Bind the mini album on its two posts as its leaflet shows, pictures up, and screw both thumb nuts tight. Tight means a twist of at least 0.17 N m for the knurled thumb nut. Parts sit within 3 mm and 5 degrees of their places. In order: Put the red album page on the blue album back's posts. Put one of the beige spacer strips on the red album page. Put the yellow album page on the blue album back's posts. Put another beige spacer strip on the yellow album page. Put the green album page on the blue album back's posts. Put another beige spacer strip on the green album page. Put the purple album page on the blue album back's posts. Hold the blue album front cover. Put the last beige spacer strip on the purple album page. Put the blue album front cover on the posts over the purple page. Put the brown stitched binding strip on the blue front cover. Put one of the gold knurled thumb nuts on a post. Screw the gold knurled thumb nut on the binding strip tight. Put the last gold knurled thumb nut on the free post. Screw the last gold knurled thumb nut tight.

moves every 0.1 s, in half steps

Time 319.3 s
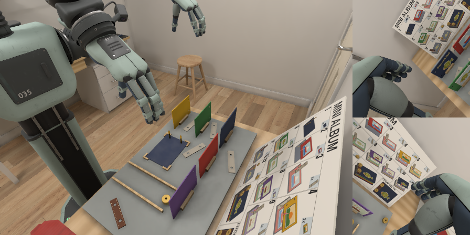C539 R484553329500600500577500437080t513490603i518589604m503589605r489590602e393502341 L506550422500600500423500563081t513510603i518411604m503411605r489410602e425483423

B506555565
B506554566
B506551562
B505544555
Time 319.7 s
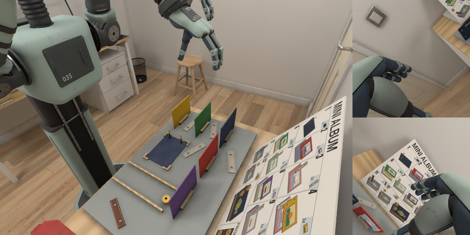C539 R512552370500600500588500452080t513490603i518589604m503589605r489590602e420502363 L516551466500600500412500548081t513510603i518411604m503411605r489410602e436483450

B505536544
B503524529
B502512514
hold
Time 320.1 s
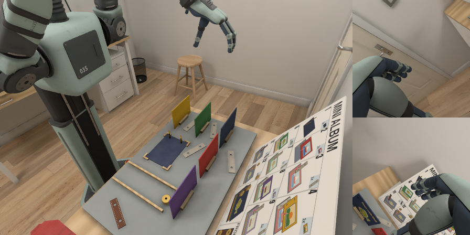C539 R521552388500600499591500459080t513490603i518589604m503589605r489590602e432501375 L518551483500600499409500541081t513510603i518411604m503411605r489410602e439483464

hold
hold
hold
hold
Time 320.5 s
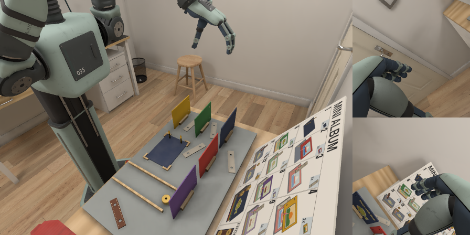C539 R520552386500600500591500459080t513490603i518589604m503589605r489590602e432502376 L518550481500600500409500541081t513510603i518411604m503411605r489410602e440483464

hold
hold
hold
hold
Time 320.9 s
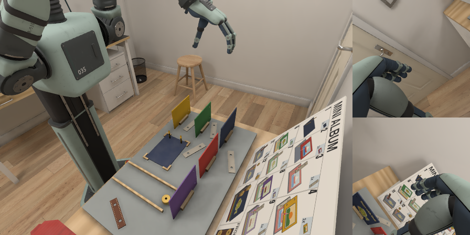C539 R520552386500600500591500459080t513490603i518589604m503589605r489590602e432502376 L518550482500600500409500541081t513510603i518411604m503411605r489410602e440483464

hold
R491504495505504502500t500502501i500498501m500497500r500497500
R483512488512508507500t500506501i500494501m500494500r500494500
R472522471520514513500t500509501i500491501m500491500r500491500
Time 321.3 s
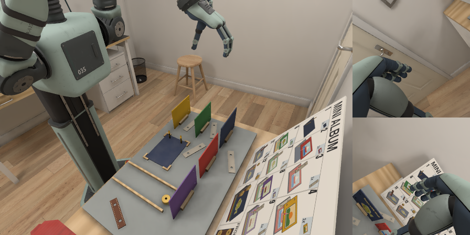C539 R518554385497600506589506455078t513494604i518584605m503585605r490585602e432502373 L518551482500600500409500541081t513510603i518411604m503411605r489410602e440483464

R464530453529520517500t500510500i500490500m500490500r500490500
R453540441540526523500t500510500i500490500m500489500r500490500
R444550436546532526500t500511500i500490500m500489500r500489500
R442554433547534528500t500511500i500490500m500489500r500489500
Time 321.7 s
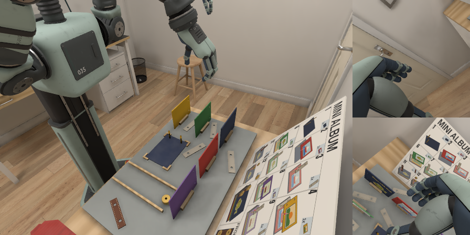C539 R508563374485592536575534444052t513507605i518571606m503571605r490572602e431504356 L518550481500600500409500541081t513510603i518411604m503411605r489410602e440483464

R443552430550534529500t500511500i500489500m500489500r500489500
R443552430550532529500t500504500i500498500m500499500r500495500
R442552433550532529500t501519497i500490499m500495499r500495500
R439556430551534531500t499500500i500497500m500497500r500498500
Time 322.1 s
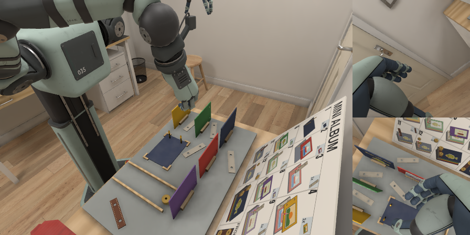C539 R497574361481568571551568448029t513521604i518561605m503564605r490563602e426513334 L518551482500600500409500541081t513510603i518411604m503411605r489410602e440483464

R438558428551534531500t499500500i500497500m500495500r500497500
R435558432550534529500t500506499i500495499m500498500
R433558437550534529500t502523493i500487496m500495498
R436554442550534529500t501501500i500499500m500499500
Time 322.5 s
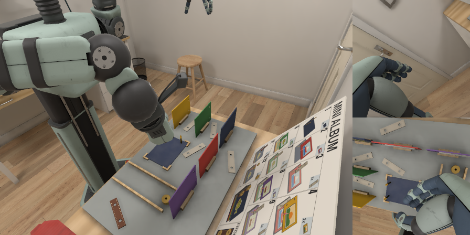C539 R484585347491534594523592469011t513532601i518552603m503559604r490561602e416528315 L518550481500600500409500541081t513510603i518411604m503411605r489410602e440483464

R438554446548532530500t500491502i500506502
R448548454542528526500i500508502
R461538466534522519500
R472528474525518514500
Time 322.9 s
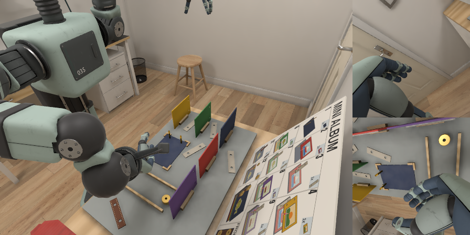C539 R474594338507505600503600495028t513519604i518560605m503560605r490561602e407541307 L518550481500600500409500541081t513510603i518411604m503411605r489410602e440483464

R478518482515510508500
R488508493506504504500
hold
hold
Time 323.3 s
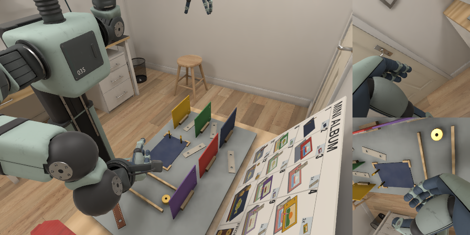C539 R472595336510500599500600500029t513519604i518560605m503560605r490561602e405544305 L518550481500600500409500541081t513510603i518411604m503411605r489410602e440483464

R499498503500500500500
hold
L498500501
L501502497
L509508491501502502500
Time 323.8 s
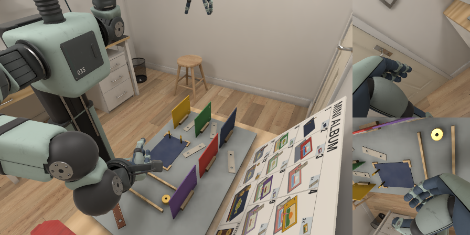C539 R472595336510500599500600500029t513519604i518560605m503560605r490561602e405544305 L518551481500600500409500541081t513510603i518411604m503411605r489410602e440483464

L516516483504504503500e517504498
L523524475504506505500e521506498
L530530465504506505500e527508496
L533536455504508505500e532510493
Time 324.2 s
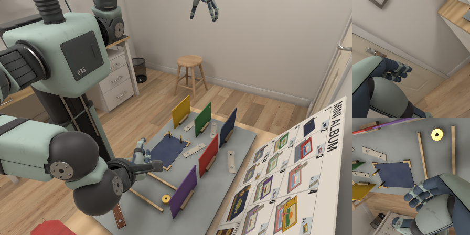C539 R472595336510500599500600500029t513519604i518560605m503560605r490561602e405544305 L524556474496600503411495545081t513510603i518411604m503411605r489410602e444484463

L537544444507510505500e538512490
L537550435507510505500e541514489
R498500501 L537554422504510505500e544518490
L535560409502512504500e547522488
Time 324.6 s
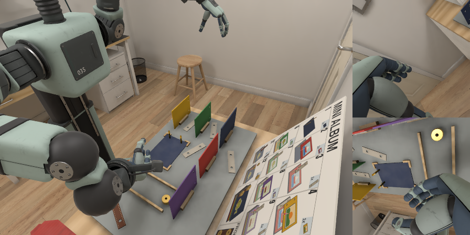C539 R472596336510500599500600500029t513519604i518560605m503560605r490561602e405544305 L532568459492599508415489552081t513510603i518411604m503411605r489410602e452487461

L531562400502514504500e549524487
L524564390499514503500e550526489
L517564380496514502500e550530489
L510560375494512501500e549534487
